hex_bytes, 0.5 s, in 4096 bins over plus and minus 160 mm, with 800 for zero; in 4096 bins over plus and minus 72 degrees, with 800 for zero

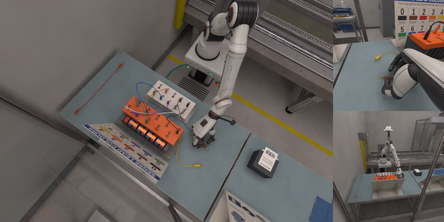R 286 1096 193, 22 85 -49, -92 0 -40, 13, tips 24 42 154, 25 92 156, 9 62 105, -14 57 94, -31 55 84. Base. Camera 1113, 5 94 35, 100 -5 0

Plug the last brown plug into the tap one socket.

7948038C3800800800E68800800800800800800800800800800800800800800800800800800
